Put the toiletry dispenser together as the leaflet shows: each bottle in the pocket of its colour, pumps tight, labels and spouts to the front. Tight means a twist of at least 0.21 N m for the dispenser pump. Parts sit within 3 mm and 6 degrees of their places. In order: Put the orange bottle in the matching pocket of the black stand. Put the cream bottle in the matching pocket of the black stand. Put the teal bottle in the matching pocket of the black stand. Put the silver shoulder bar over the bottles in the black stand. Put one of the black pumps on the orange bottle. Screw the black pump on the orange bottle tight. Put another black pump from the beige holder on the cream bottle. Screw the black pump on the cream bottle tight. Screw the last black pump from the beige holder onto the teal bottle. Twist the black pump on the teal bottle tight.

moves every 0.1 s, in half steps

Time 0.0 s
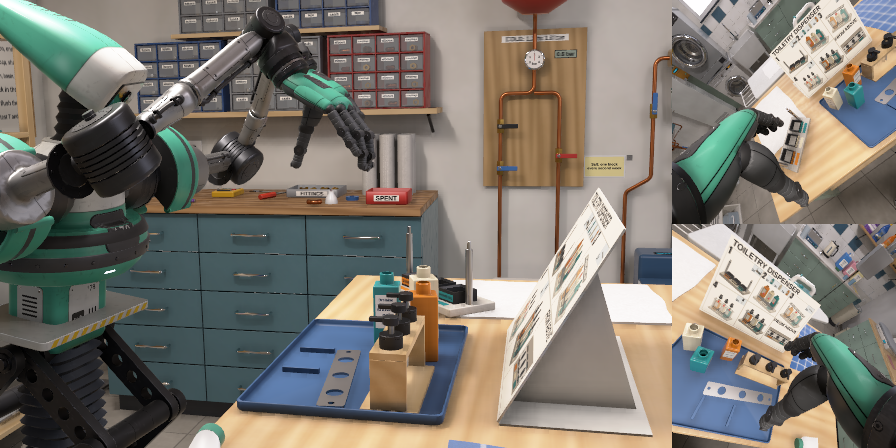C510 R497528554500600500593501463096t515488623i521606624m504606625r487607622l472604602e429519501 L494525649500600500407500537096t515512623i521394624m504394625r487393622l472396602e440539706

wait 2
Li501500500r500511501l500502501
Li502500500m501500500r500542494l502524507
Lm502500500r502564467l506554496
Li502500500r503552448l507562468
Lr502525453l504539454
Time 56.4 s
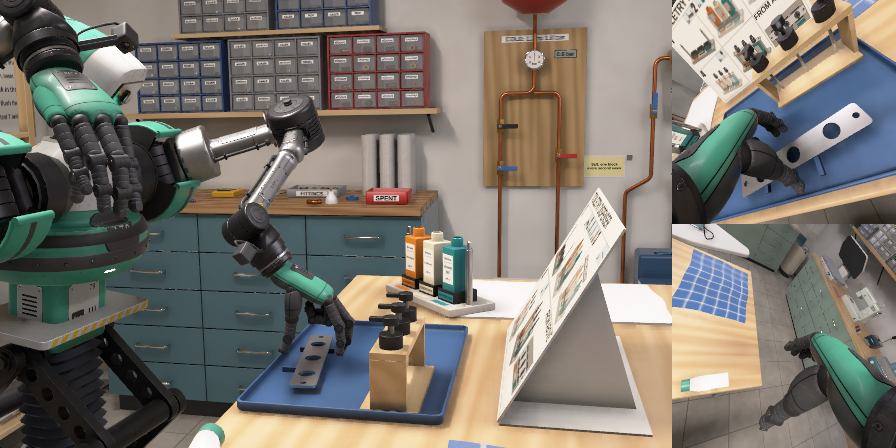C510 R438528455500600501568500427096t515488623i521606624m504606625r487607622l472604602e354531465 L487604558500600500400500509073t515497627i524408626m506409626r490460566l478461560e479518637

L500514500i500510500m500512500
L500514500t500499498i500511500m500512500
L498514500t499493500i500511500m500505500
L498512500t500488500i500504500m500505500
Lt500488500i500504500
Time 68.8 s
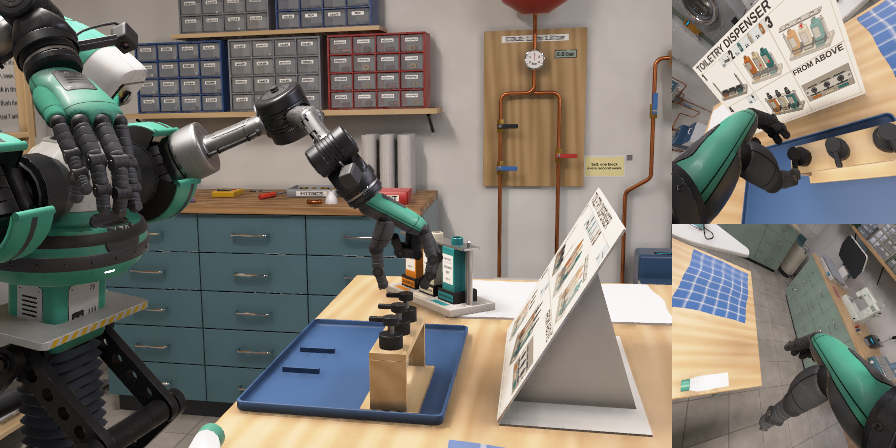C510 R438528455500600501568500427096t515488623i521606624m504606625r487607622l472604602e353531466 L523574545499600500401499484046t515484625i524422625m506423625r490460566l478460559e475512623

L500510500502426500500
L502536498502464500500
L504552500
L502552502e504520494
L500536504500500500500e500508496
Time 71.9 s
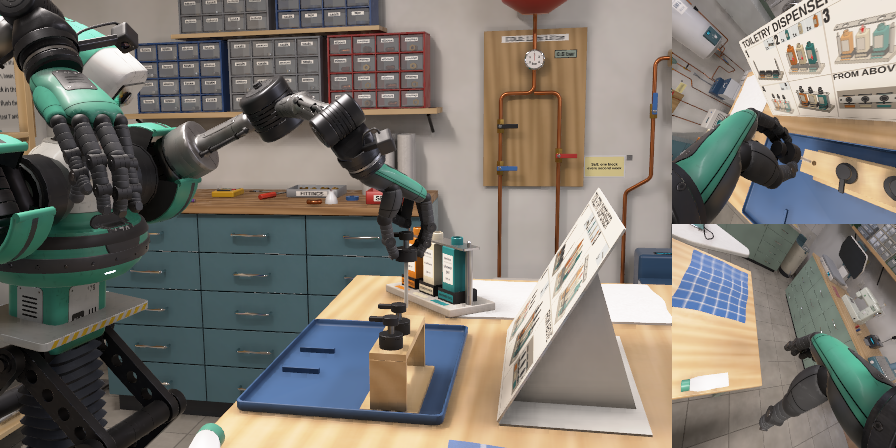C510 R438528455500600501568500427096t515488623i521606624m504606625r487607622l472604602e353531466 L524562545499600500412500453025t516474624i524433625m506435625r490459557l478459552e470510613

L502498514500496500500t501483495r500498499
L503494542500488500500
L508490570500482500500
L513488592500478500500
L515488604500474500500e510482576
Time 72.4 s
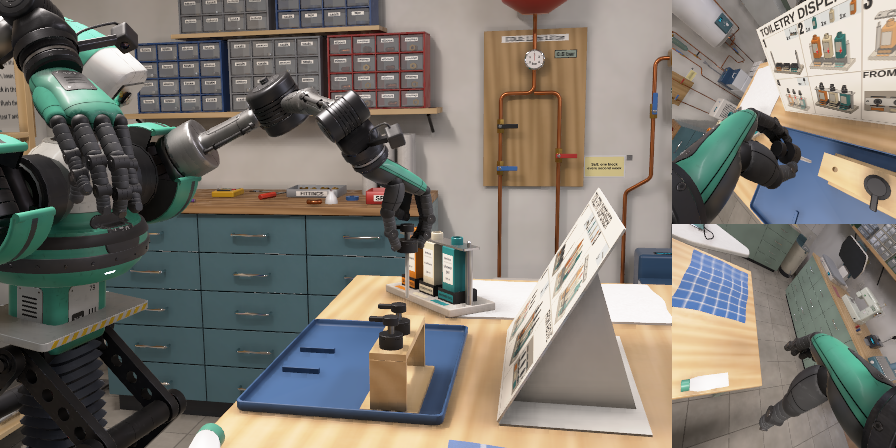C510 R438528455500600501568500427096t515488623i521606624m504606625r487607622l472604602e353531466 L526560558500600500418500443025t515474624i524433625m506435625r490457556l478458551e473507623

L515490608500472500500e506482572
L515488608500472500500e502486574
L513488608502472502500e500492572
L513486606502472502500e496494570
L515488606500472500500e494496566
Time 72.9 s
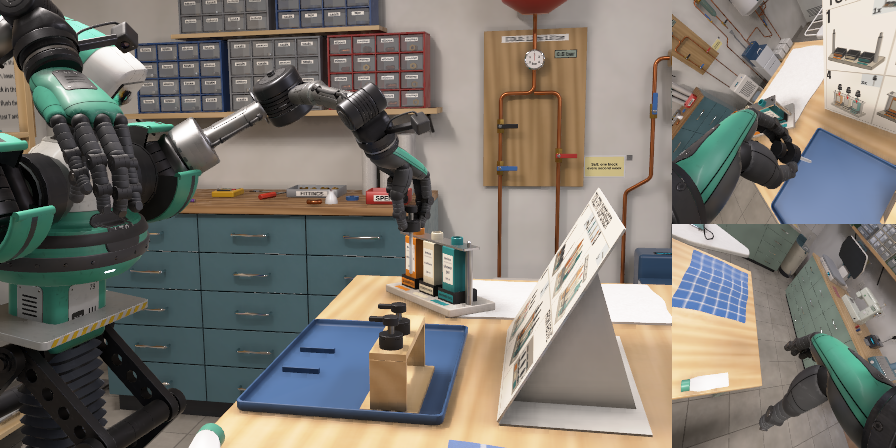C510 R438528455500600501568500427096t515488623i521606624m504606625r487607622l472604602e353531466 L530557588500600500436500423025t515474624i524433625m506435625r490457556l478458551e473504644

L515490608500474500500e492500566
L515488612502474502500e490504566
L515488610502472502500e488506562
L515488608502472500500e484506560
L515486606502472500500e484506552
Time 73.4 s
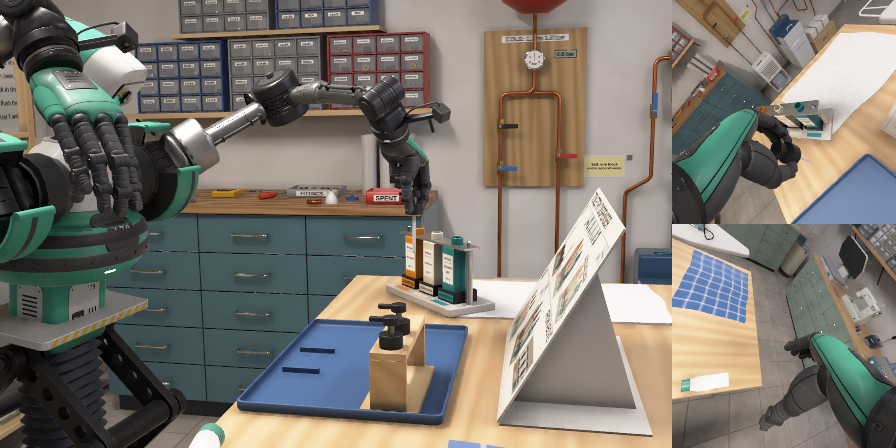C510 R438528455500600501568500427096t515488623i521606624m504606625r487607622l472604602e353531466 L533554617500600500457499410025t515474624i524433625m506435625r490457556l478458551e470505662

L515486608500472500500e485508550
L515486608500474500500e483508548
L515488608502474500500
L515490606502472500500
L515492604502472500500
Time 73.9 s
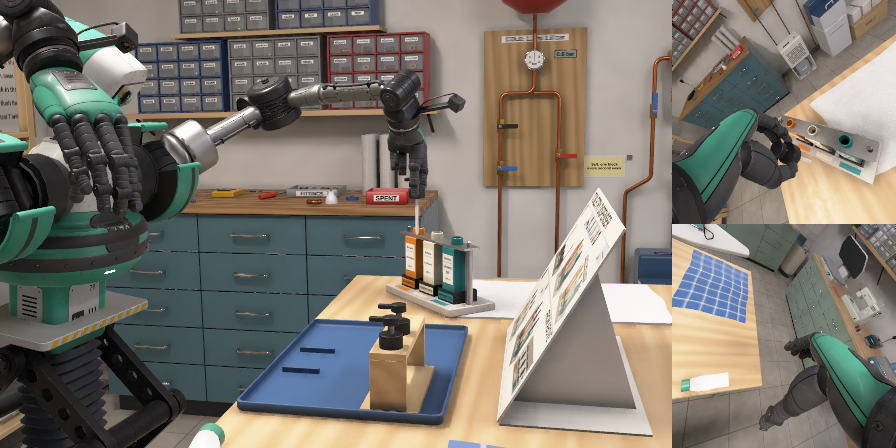C510 R438528455500600501568500427096t515488623i521606624m504606625r487607622l472604602e353531466 L538551646500600499481499402025t515474624i524433625m506435625r490457556l478458551e465508674

L513492604502474500500
L513492602500474500500e489506522
L511496586500478500500
L508502562502484498500
L505506536502490498500
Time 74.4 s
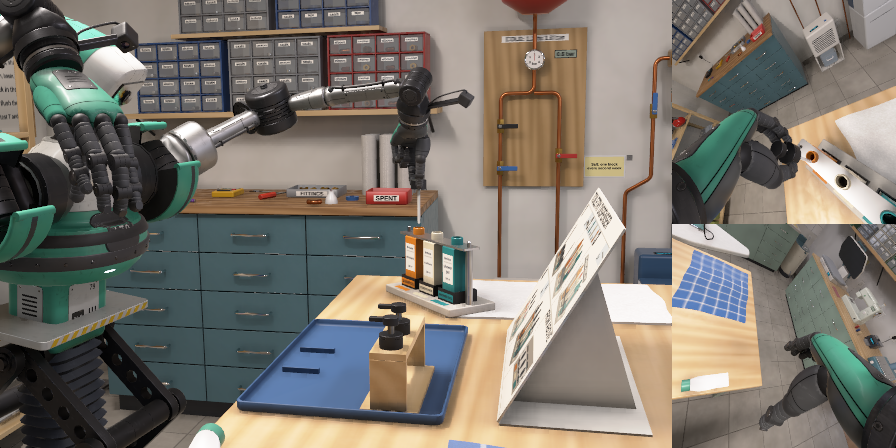C510 R438528455500600501568500427096t515488623i521606624m504606625r487607622l472604602e353531466 L540550669499600499501499400025t515474624i524433625m506435625r490457556l478458551e463511679

L502504514
hold
hold
hold
hold
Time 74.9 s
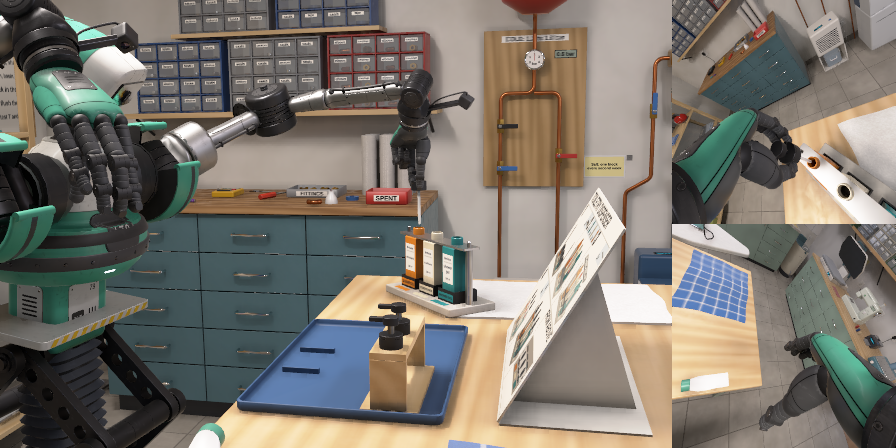C510 R438528455500600501568500427096t515488623i521606624m504606625r487607622l472604602e353531466 L541551673500600500504500400025t515474624i524433625m506435625r490457556l478458551e463511680

L500510498
L498522498
L498528502
L500532504
L500546502
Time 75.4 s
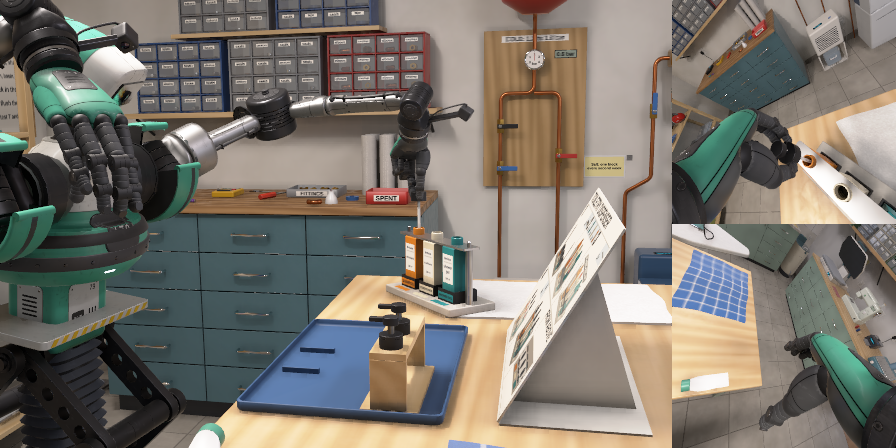C510 R438528455500600501568500427096t515488623i521606624m504606625r487607622l472604602e353531466 L541558673500600500504500400025t515474624i524433625m506435625r490457556l478458551e463514681

L500556500
L500556500
L500546500
L500532500
L498518500
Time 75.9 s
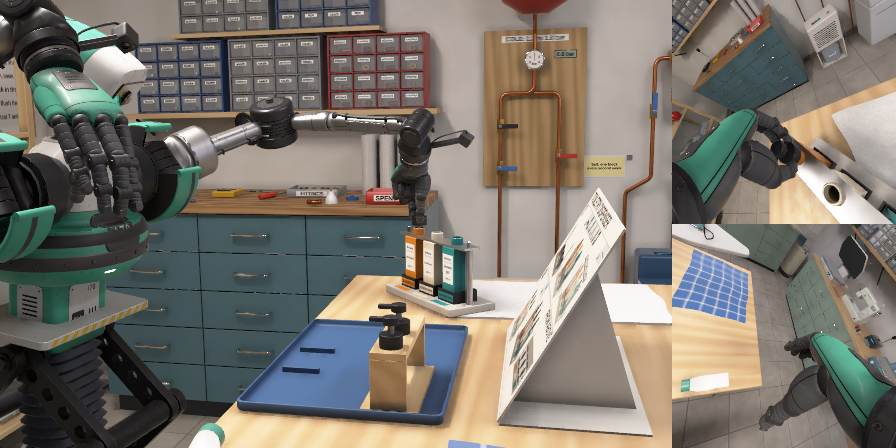C510 R438528455500600501568500427096t515488623i521606624m504606625r487607622l472604602e353531466 L541570673500600500504500400025t515474624i524433625m506435625r490457556l478458551e464518683

L500512500
L500512500
L500514500
L500512500500502500500
L500508500500510502500
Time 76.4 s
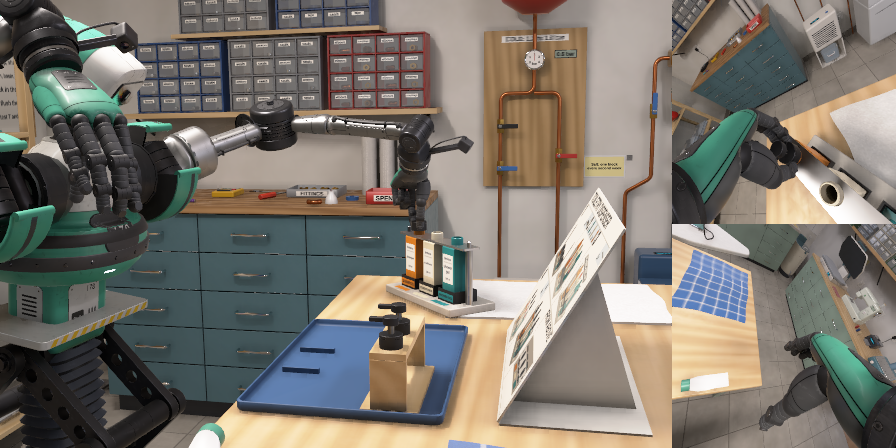C510 R438528455500600501568500427096t515488623i521606624m504606625r487607622l472604602e353531466 L541573673500600500503500400025t515474624i524433625m506435625r490457556l478458551e464519683

L500508500500514502500
L500508500500502500500
L500506500500494500500
L500508500500528502500e483518526
L500508500500574502500e456536561
